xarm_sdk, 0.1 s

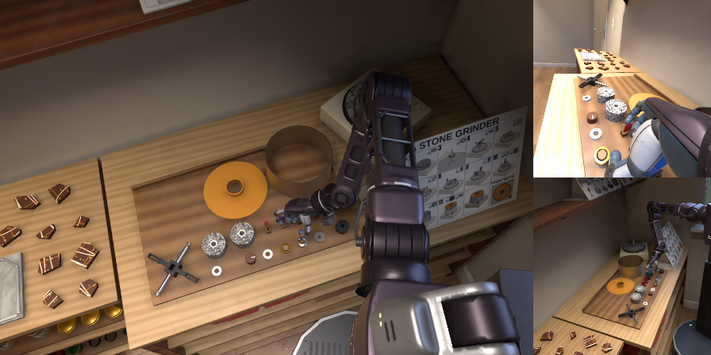R 259 -322 107, 21 46 -86, 93 -37 3, 27, tips 13 12 91, 13 67 91, 6 36 63, -8 34 55, -18 33 50. Base. Camera 205 74 1156, 11 -46 -88, -99 -11 -7
arm.set_servo_cartesian([259.1, -322.1, 106.7, 177.8, -30.4, 69.6])
arm.set_gripper_position(287)
arm.move_thumb(12.8, 11.7, 90.6)
arm.move_index(13.2, 66.6, 91.1)
arm.move_middle(5.5, 36.3, 62.8)
arm.move_ring(-7.9, 33.8, 55.1)
arm.move_little(-18.1, 32.9, 49.9)
base.move(0.0, 0.0, 0.0)

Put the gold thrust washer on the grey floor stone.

arm.set_servo_cartesian([258.5, -322.3, 86.4, 177.8, -30.1, 69.4])
arm.move_thumb(12.8, 11.2, 90.6)
arm.move_index(13.0, 66.2, 91.0)
arm.move_middle(5.5, 36.5, 62.4)
arm.move_ring(-8.0, 34.1, 54.9)
arm.move_little(-18.0, 32.8, 49.4)
base.move(0.2, 0.2, 0.0)
